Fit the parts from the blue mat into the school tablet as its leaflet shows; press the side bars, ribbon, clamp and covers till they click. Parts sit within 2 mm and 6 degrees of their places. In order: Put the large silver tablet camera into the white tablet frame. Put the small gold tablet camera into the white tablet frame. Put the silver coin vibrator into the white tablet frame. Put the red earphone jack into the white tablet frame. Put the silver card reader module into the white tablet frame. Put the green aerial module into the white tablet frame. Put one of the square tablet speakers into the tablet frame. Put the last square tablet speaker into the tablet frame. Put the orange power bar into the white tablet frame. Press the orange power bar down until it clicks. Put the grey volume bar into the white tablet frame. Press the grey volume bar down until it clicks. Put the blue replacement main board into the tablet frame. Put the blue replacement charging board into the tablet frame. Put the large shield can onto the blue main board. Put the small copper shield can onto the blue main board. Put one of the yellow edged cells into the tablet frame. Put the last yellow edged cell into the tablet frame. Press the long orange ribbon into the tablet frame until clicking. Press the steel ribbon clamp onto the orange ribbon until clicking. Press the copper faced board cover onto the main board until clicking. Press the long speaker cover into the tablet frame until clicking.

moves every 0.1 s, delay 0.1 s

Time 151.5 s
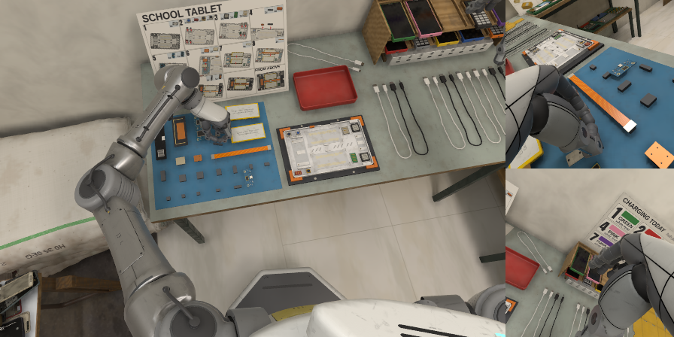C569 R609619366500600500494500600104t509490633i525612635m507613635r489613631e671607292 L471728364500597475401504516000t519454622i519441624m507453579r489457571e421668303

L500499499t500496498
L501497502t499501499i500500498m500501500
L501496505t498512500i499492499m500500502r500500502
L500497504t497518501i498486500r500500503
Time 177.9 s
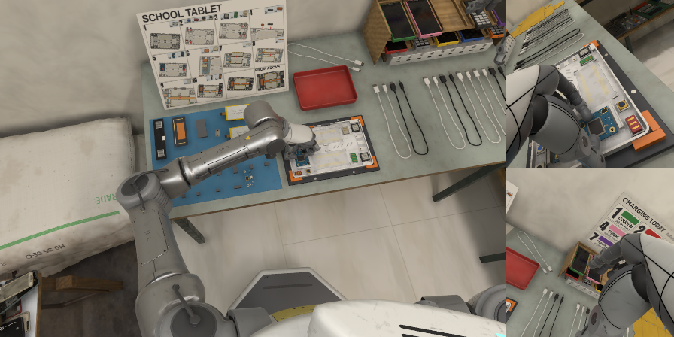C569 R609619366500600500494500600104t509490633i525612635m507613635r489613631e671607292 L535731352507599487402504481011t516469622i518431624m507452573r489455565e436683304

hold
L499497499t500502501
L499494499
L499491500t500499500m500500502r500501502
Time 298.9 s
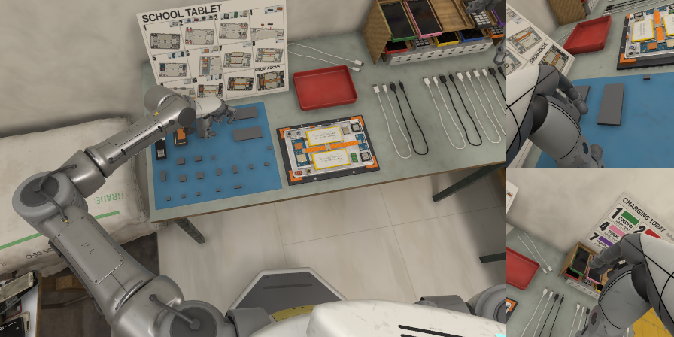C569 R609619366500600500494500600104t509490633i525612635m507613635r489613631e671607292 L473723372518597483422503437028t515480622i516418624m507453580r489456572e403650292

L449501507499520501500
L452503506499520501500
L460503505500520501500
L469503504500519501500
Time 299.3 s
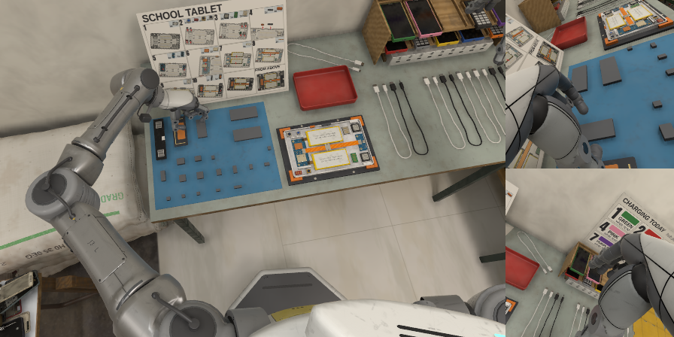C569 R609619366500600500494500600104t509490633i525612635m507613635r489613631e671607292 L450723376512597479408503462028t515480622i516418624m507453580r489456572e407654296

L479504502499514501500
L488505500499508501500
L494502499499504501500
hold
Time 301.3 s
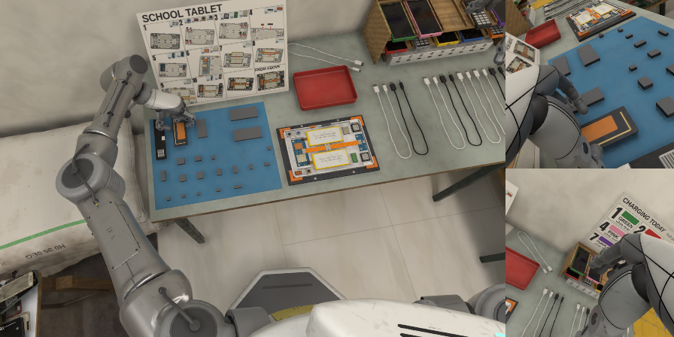C569 R609619366500600500494500600104t509490633i525612635m507613635r489613631e671607291 L440730376507597476401503483028t515480622i516418624m507453580r489456572e417657304

L500504498501500500500
L501502498
hold
hold
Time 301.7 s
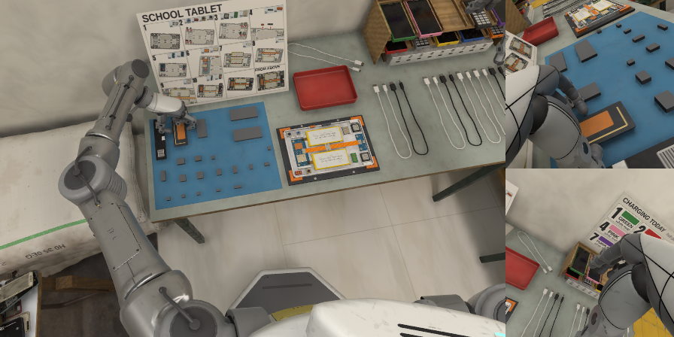C569 R609619366500600500494500600104t509490633i525612635m507613635r489613631e671607291 L440733375507597477402503483028t515480622i516418624m507453580r489456572e417659304

Lt500497500
Lt501494500i501504500
hold
Lt501496500i501505500
Lt500501500i500501500
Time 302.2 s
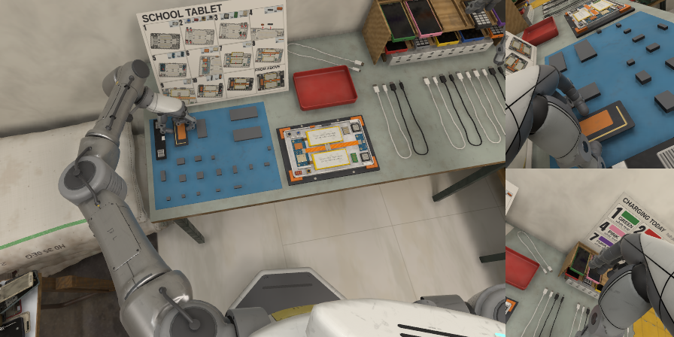C569 R609619366500600500494500600104t509490633i525612635m507613635r489613631e671607291 L440733375507597477401503483022t515476622i517421624m507453580r489456572e417659304

Lt500498500i500504499m500500499r500500499
L500499499t500496499i500505498m500500497r500500497
Lt500495499m500500496
Lt501495499i501505499r500500497
Lt500494499i501506498m500500497r500500497
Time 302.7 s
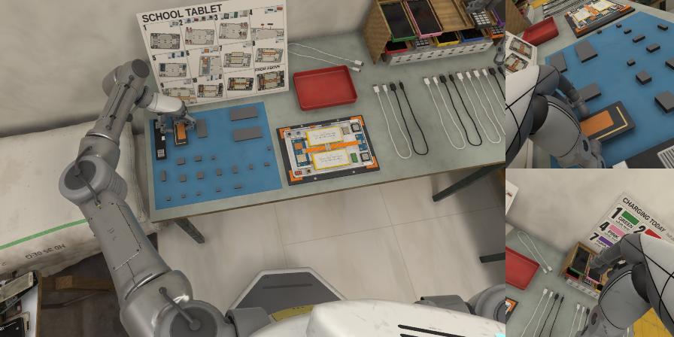C569 R609619366500600500494500600104t509490633i525612635m507613635r489613631e671607291 L440733375507597477401503483021t516475622i517423623m507453577r489456569e417659304

Lt500493499i501507498m500500497r500500497
L500499498t500493499i501508498m500500497r500500497
L500498498t500493499i501507498m500500497r500499497
Lt500496499i501505499m500500497r500499497
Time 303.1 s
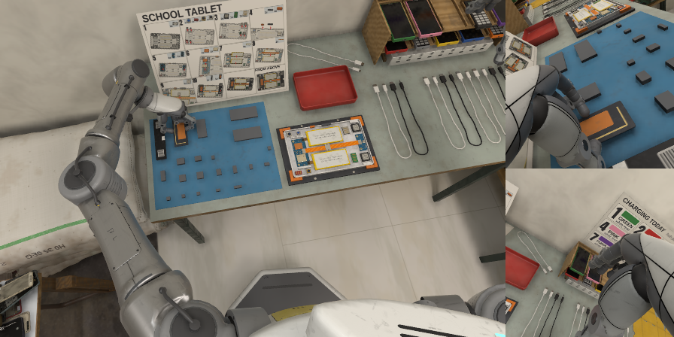C569 R609619366500600500494500600104t509490633i525612635m507613635r489613631e671607292 L440733375507597477401503483020t516475622i517423623m507453573r489456565e417659304

L500496499t500497499i500504499m500499498r500499498
L500495499
L501492498m500499501r500500501
L501490498m500500501
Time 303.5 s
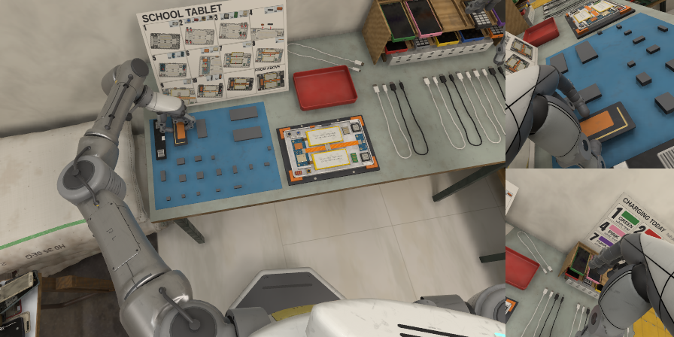C569 R609619366500600500494500600104t509490633i525612635m507613635r489613631e671607291 L440731375507597477401503483021t515475622i517423623m507452571r489455563e417658304

L500490499
L500491499
hold
hold
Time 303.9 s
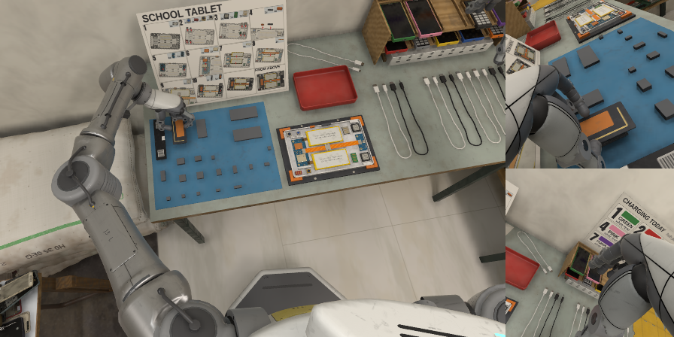C569 R609619366500600500494500600104t509490633i525612635m507613635r489613631e671607291 L440728375507597477401503483021t515475622i517423623m507452572r489455564e415657303

hold
L501498498
hold
hold
hold
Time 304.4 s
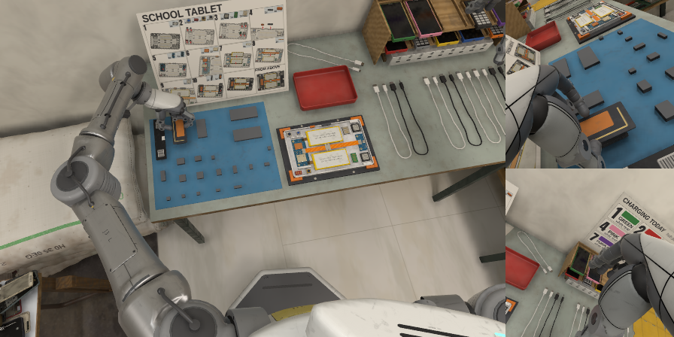C569 R609619366500600500494500600104t509490633i525612635m507613635r489613631e671607291 L440728375507597477401503483021t515475622i517423623m507452572r489455564e415656303

L508496497
L519494495
L532493493e496497497
L542493491e497497498
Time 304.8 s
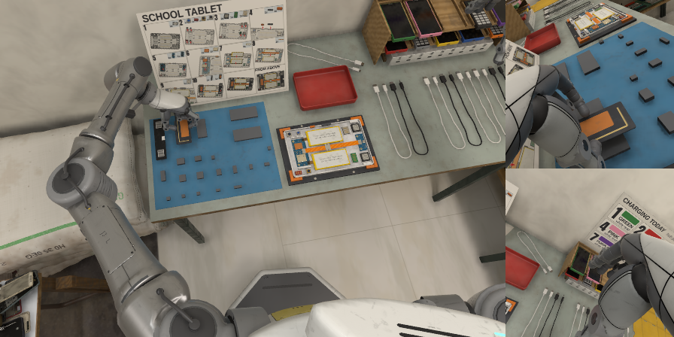C569 R609619366500600500494500600104t509490633i525612635m507613635r489613631e671607291 L446726374507597477401503483021t515475622i517423623m507452572r489455564e413656301

L549494489t500496500e499499500
L553495489t500495499i501505498e502501502
L554496489t500494499i501506498m500500499r500499499e505503504
L554496489500500499500t500494499m500499498r500499498e508503507
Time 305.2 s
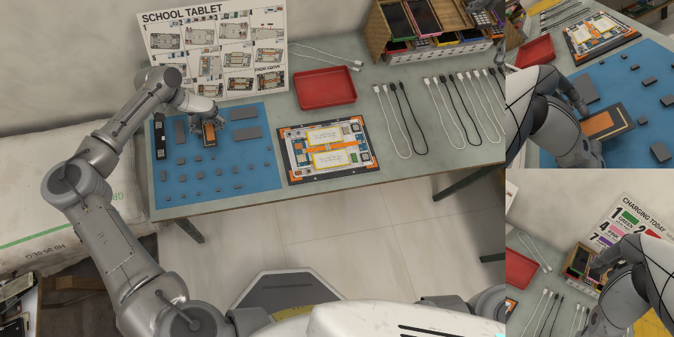C569 R609619366500600500494500600104t509490633i525612635m507613635r489613631e671607291 L468724370506597477401502483021t515475622i517423623m507452572r489455564e412655300

L554497488t500493499i501507498m500499497e511505509
L553497489t500492498i501508497r500499498e514504512
L553498489500499499500t500493498i501507498m500500498e515504512
L553498489t500492498e517505513
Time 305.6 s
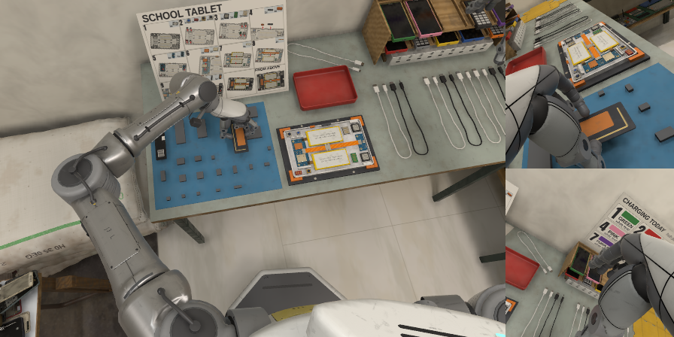C569 R609619366500600500494500600104t509490633i525612635m507613635r489613631e671607292 L491723365506597476401502483021t515475622i517423623m507451569r489454561e415655303

L554499488500500499500t500492498i501508498r500500499e521506515
L553500488t500492498e523505516
L552501489500500499500t500492498
L550502489
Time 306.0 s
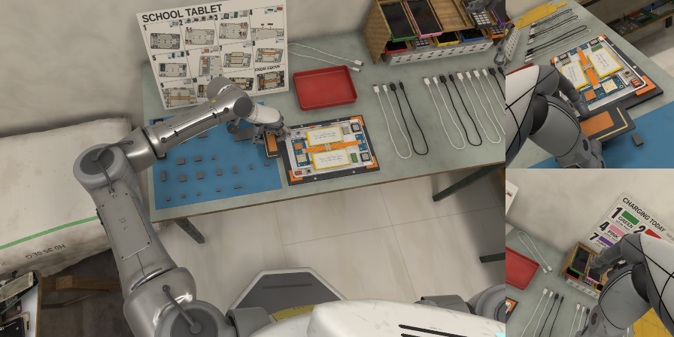C569 R609619366500600500494500600104t509490633i525612635m507613635r489613631e671607292 L515723360507597476402503483021t515475622i517423624m507452568r489454560e424657309

L544504490
L535506492
L524507494
L514508496
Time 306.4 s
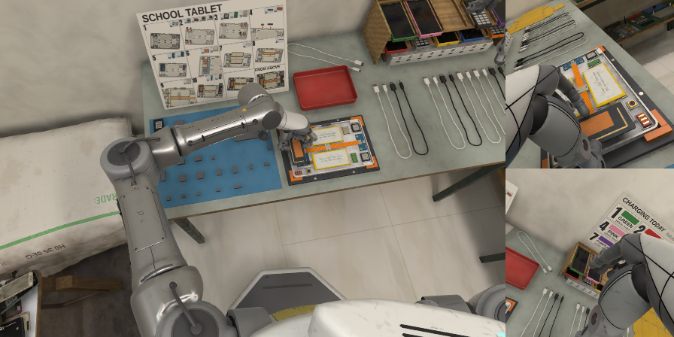C569 R609619366500600500494500600104t509490633i525612635m507613635r489613631e671607292 L533726356507597475402503483021t515475622i517423624m507452568r489454560e434660315

L506506498t500493499i501507498
Lt500496499i501504498
L499500499t500497499i501504499m500500502r500501502
L499500498500500499500t500497499m500501503r500501503
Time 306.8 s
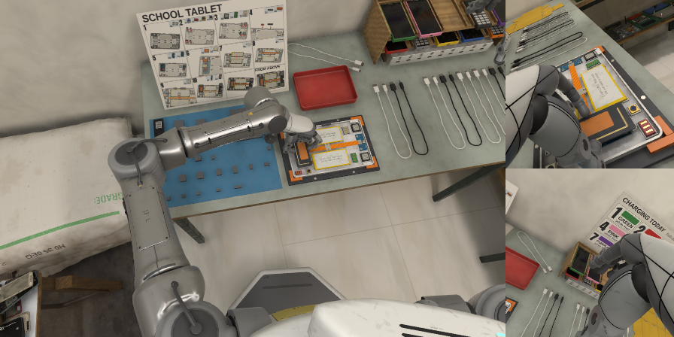C569 R609619366500600500494500600104t509490633i525612635m507613635r489613631e671607292 L536728355507597476402503483021t515475622i517423623m507452568r489454560e437662315

Lt500497499
L499499499m500500502
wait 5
L498499499
hold
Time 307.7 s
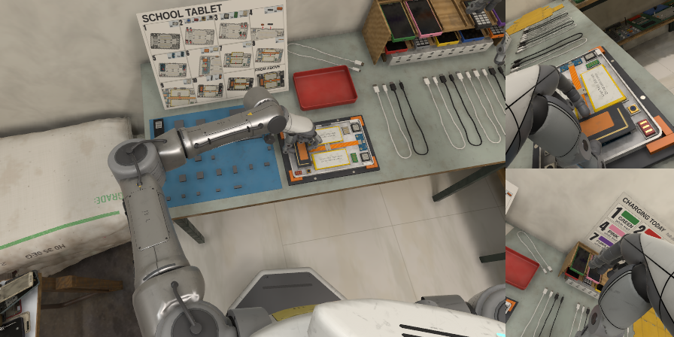C569 R609619366500600500494500600104t509490633i525612635m507613635r489613631e671607292 L536728355508597475402504483021t515475622i518424624m507452571r489455563e437663315

hold
hold
L499500499499499501500
L499501500498498501500
L500502500
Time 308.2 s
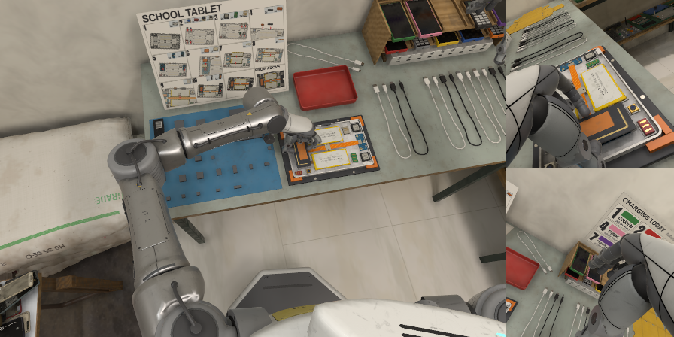C569 R609619366500600500494500600104t509490633i525612635m507613635r489613631e671607292 L535729355508596475402503482021t515475622i518424624m507452571r489455563e437663315

L500502499499500500500
L499501499
L499501499e502499501
L499501499e502499501
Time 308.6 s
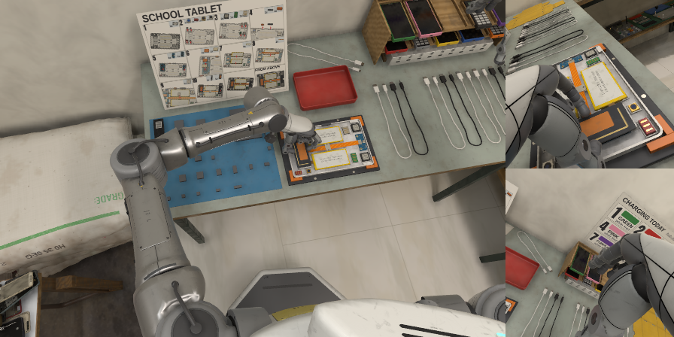C569 R609619366500600500494500600104t509490633i525612635m507613635r489613631e671607292 L536730356507596473402502481021t515475622i518423624m507452571r489455563e438663315

L499501499e502500501
L499502499
Lt501496500i500504499r500500501
hold
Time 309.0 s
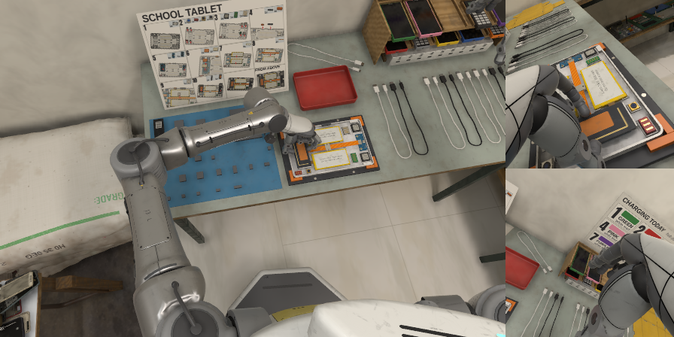C569 R609619366500600500494500600104t509490633i525612635m507613635r489613631e671607292 L536730356508596473402502481021t516475622i518423624m507452571r489455563e438663316

Lt501495499i501506498m500500499r500500499
Lt501494499i501507498m500500498r500499498
Lt501493499m500500497r500499497
Lt501492499i501508497
hold
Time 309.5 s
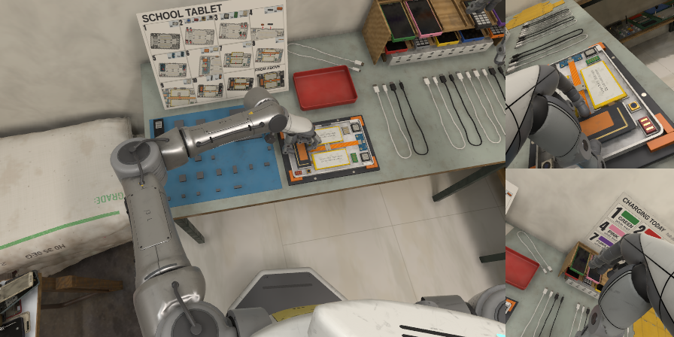C569 R609619366500600500494500600104t509490633i525612635m507613635r489613631e671607292 L536730356508596473402502481021t516475622i518423624m507452569r489454561e438663316

Lt501494499i501506498
L499501499t500498500i500502500
Lt500501500i500500501m500500501
Li500499500
Lt500502500
Lt500502500i500498500
Lt499504500i499496500
Lt499505500i499493501
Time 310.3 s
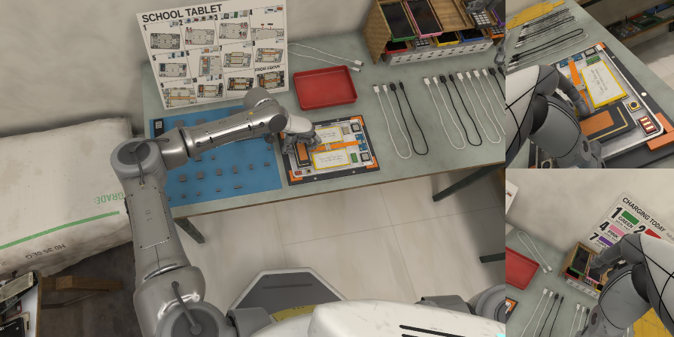C569 R609619366500600500494500600104t509490633i525612635m507613635r489613631e671607292 L535731356508596473402502481023t515477622i518422623m507452569r489454561e438663316

hold
Li499494501
hold
L499498499
L499495499
